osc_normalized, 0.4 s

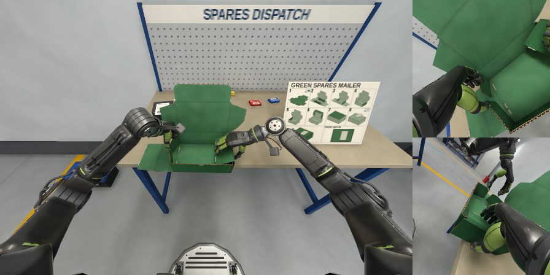R 472 -92 54, 1 28 -96, 5 96 28, 71, tips 15 7 124, 21 94 125, 4 91 126, -12 86 121, -27 85 110. L 506 146 102, 3 0 -100, -99 15 -3, 50, tips 15 -15 125, 21 -79 126, 4 -80 125, -12 -80 122, -28 -82 109. Base. Head 0 45. Camera 104 0 533, 70 0 -71, 0 -100 0

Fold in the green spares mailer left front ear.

[0.000, 0.007, 0.045, 0.176, -0.012, 0.001, -0.32, 0.000, 0.000, 0.000, 0.001, -0.062, 0.006, -0.001, -0.033, 0.000, 0.000, 0.000, 0.000, -0.001, 0.021, -0.007, 0.000, 0.000, -0.025, 0.000, 0.000, 0.000, 0.15, 0.002, -0.052, -0.006, 0.000, 0.034, -0.001, 0.000, 0.025, -0.004, 0.000, 0.034, 0.000, 0.001, 0.033, 0.001, 0.000, 0.000, 0.000, 0.000, 0.000]
